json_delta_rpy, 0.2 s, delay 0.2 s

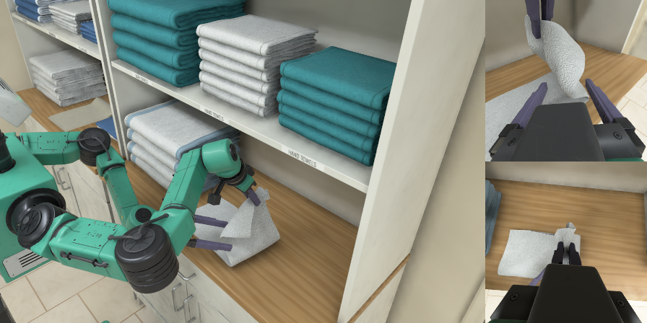R 544 -308 159, 51 2 -86, 0 -100 -2, 10. L 451 -292 76, 76 -54 -36, -58 -82 -1, 78. Camera -37 -865 810, 58 60 -55, 72 -69 0

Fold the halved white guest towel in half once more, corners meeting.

{"right": {"grip": 0.07}, "left": {"position": {"x": 11.4, "y": -7.0, "z": -0.3}}}
